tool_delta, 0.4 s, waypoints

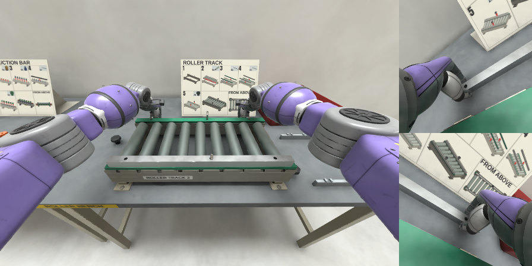R 213 388 574, 0 100 0, 0 0 100, 6, tips 16 31 124, 17 62 125, 7 43 66, -10 41 58. L -209 387 571, 0 100 0, 1 0 -100, 7, tips 15 -30 124, 16 -60 125, 7 -44 66, -10 -41 58. Base. Head 0 39. Camera 1206, 0 63 78, 100 0 0

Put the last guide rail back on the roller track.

R501500497500500500494t502529487i504471486m500501497r500501498 L500500497500500500493t503470488i506530486m500499496r500498498 B500500500
